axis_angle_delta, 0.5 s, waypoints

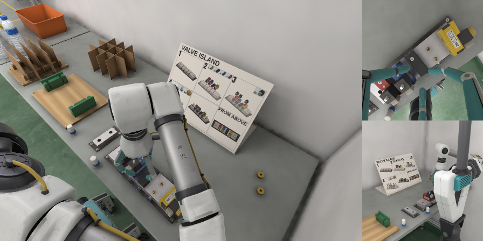R 292 -258 114, -1 2 -100, -93 -36 0, 48, tips 0 -38 200, 20 8 200, -27 15 200. Base. Camera 134 -532 696, 51 42 -75, 65 -76 2

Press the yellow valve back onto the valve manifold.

position: 0.0 -1.7 0.3; rotation: -0.06 -0.04 1.00 7.2; gripper: 7.4; thumb: 0.0 -0.7 0.0; index: 1.9 1.4 0.0; middle: -1.3 0.7 0.0
base: 0.0 -0.1 0.0
